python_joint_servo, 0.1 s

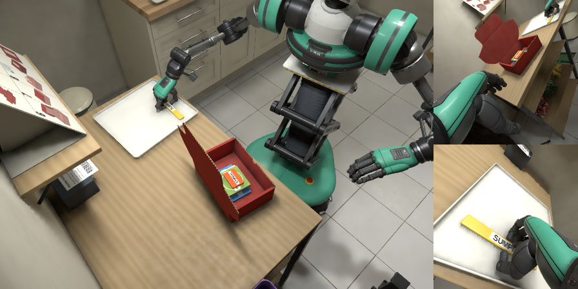R joints -3 44 17 110 37 -70 16, 466 -445 819, 0 -1 -100, 98 -22 0, 11, tips 17 28 106, 18 64 107, 6 44 71, -10 40 63, -21 39 57. L joints 6 50 28 116 92 -84 -36, 433 333 988, 17 -19 -97, -62 75 -25, 83, tips 15 2 124, 21 -96 126, 4 -95 126, -12 -96 121, -28 -97 106. Torso joints 234. Base. Camera 1070 293 1785, -47 -38 -80, -60 80 -3
right.servo_j([-0.049, 0.774, 0.292, 1.927, 0.651, -1.219, 0.278])
right.gripper.move(0.011)
right.move_thumb(0.017, 0.028, 0.106)
right.move_index(0.018, 0.064, 0.107)
right.move_middle(0.006, 0.044, 0.071)
right.move_ring(-0.010, 0.040, 0.063)
right.move_little(-0.021, 0.039, 0.057)
left.servo_j([0.097, 0.880, 0.490, 2.025, 1.610, -1.474, -0.636])
left.gripper.move(0.083)
left.move_thumb(0.015, 0.002, 0.124)
left.move_index(0.021, -0.096, 0.126)
left.move_middle(0.004, -0.095, 0.126)
left.move_ring(-0.012, -0.096, 0.121)
left.move_little(-0.028, -0.097, 0.106)
torso.move(0.234)
base.move(0.000, 0.000, 0.000)

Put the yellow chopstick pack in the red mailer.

right.servo_j([-0.043, 0.779, 0.292, 1.929, 0.656, -1.231, 0.279])
right.gripper.move(0.008)
right.move_thumb(0.017, 0.031, 0.106)
right.move_index(0.018, 0.062, 0.106)
right.move_middle(0.006, 0.044, 0.069)
right.move_ring(-0.010, 0.040, 0.061)
right.move_little(-0.021, 0.039, 0.054)
left.move_thumb(0.015, 0.003, 0.124)
